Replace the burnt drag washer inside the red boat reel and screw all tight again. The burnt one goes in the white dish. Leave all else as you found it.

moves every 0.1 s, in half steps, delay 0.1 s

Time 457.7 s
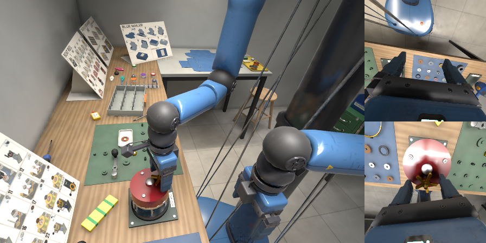C538 R495630340500600500452500588069e542577406 L551618309500600500521500402094e631556312

R500500500500500500460
R500500500500500500460
R500500500500500500490
R500500500500500500490
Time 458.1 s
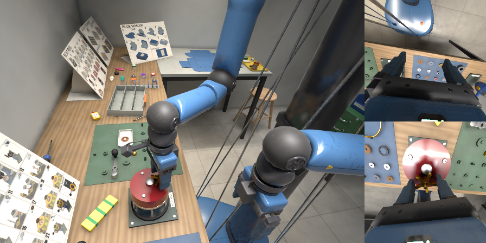C538 R495630340500600500452500588055e542577406 L551618309500600500521500402094e631556312

R500500500500504500490
R500500500500516500500
R500500500500534500500
R500500500500566500500
R502500499500594500500
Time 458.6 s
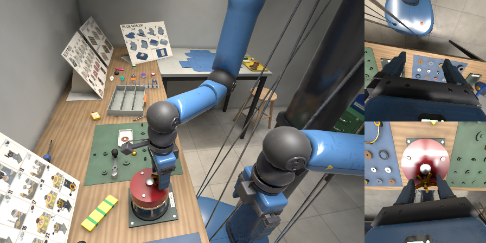C538 R495630340500600500470500596055e542577406 L551618309500600500521500402094e631556312

R502500499500606500500
R502500499500608500500
R500500497500608500500
R500500497500608500500
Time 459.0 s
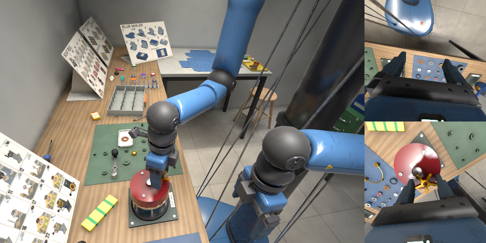C538 R495630341500600500548500588055e541577405 L551618309500600500521500402094e631556312

R500500497498608501500
R500500497498608501500
R499500496498608501500
R499500496498608501500
